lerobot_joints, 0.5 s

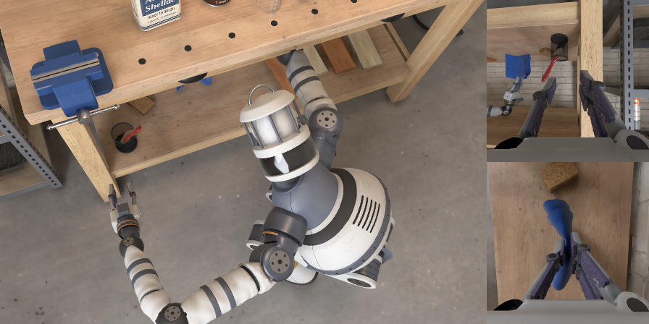R joints 129 53 108 60 90 80 -40, 658 -395 182, 28 20 -94, 70 -71 6, 8. L joints 157 59 49 103 4 -9 -93, 635 164 212, 58 -69 -43, 77 64 -1, 40. Torso joints 6. Camera 210 491 1664, 7 -37 -93, -92 -39 8
{"right_j1.pos": 129.3, "right_j2.pos": 53.4, "right_j3.pos": 108.4, "right_j4.pos": 60.1, "right_j5.pos": 90.0, "right_j6.pos": 80.1, "right_j7.pos": -40.2, "right_grip.pos": 7, "left_j1.pos": 156.8, "left_j2.pos": 58.6, "left_j3.pos": 49.1, "left_j4.pos": 103.0, "left_j5.pos": 4.2, "left_j6.pos": -9.3, "left_j7.pos": -93.5, "left_grip.pos": 33, "t1.pos": 6.0}

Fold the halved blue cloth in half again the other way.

{"right_j1.pos": 127.6, "right_j2.pos": 56.3, "right_j3.pos": 107.9, "right_j4.pos": 67.7, "right_j5.pos": 88.9, "right_j6.pos": 77.7, "right_j7.pos": -35.9, "right_grip.pos": 4, "left_j1.pos": 156.8, "left_j2.pos": 58.6, "left_j3.pos": 49.1, "left_j4.pos": 103.0, "left_j5.pos": 4.2, "left_j6.pos": -9.3, "left_j7.pos": -93.5, "left_grip.pos": 33, "t1.pos": 6.0}
